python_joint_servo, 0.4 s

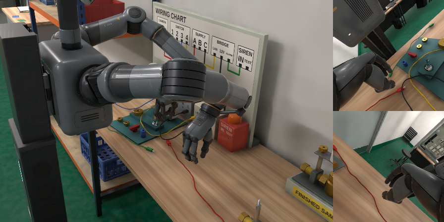R joints 107 98 -126 115 -69 98 18, 322 -345 135, 1 -3 -100, -99 -17 0, 22, tips 17 27 124, 25 67 124, 6 66 124, -13 40 66. L joints 105 27 -110 83 -36 85 48, 378 -41 121, 0 5 -100, 99 -15 -1, 23, tips 17 -27 124, 25 -67 125, 6 -66 124, -13 -41 67. Torso joints 593. Base. Camera -228 -1070 747, 46 77 -45, 86 -50 2
right.servo_j([1.876, 1.704, -2.196, 2.013, -1.212, 1.718, 0.314])
right.gripper.move(0.022)
right.move_thumb(0.017, 0.027, 0.124)
right.move_index(0.025, 0.067, 0.124)
right.move_middle(0.006, 0.066, 0.124)
right.move_ring(-0.013, 0.040, 0.066)
left.servo_j([1.834, 0.469, -1.920, 1.447, -0.623, 1.481, 0.843])
left.gripper.move(0.023)
left.move_thumb(0.017, -0.027, 0.124)
left.move_index(0.025, -0.067, 0.125)
left.move_middle(0.006, -0.066, 0.124)
left.move_ring(-0.013, -0.041, 0.067)
torso.move(0.593)
base.move(0.000, 0.000, 0.000)

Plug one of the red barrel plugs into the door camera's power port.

right.servo_j([1.843, 1.867, -2.217, 2.002, -1.244, 1.735, 0.355])
left.servo_j([1.746, 0.351, -1.952, 1.320, -0.641, 1.415, 0.837])
left.move_thumb(0.016, -0.027, 0.124)
left.move_index(0.026, -0.066, 0.125)
